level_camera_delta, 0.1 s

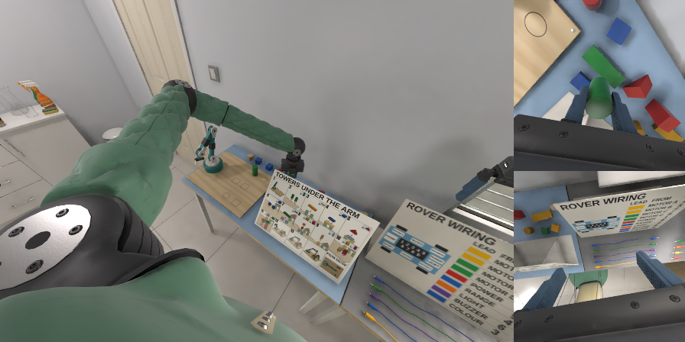R 569 356 239, 0 100 0, 84 0 -55, 110. L 172 683 639, 0 100 0, 100 0 -8, 34. Base. Head 33 44. Camera 1513, 0 70 71, 100 1 0

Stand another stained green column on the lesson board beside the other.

R500500500 L462498534500512500490
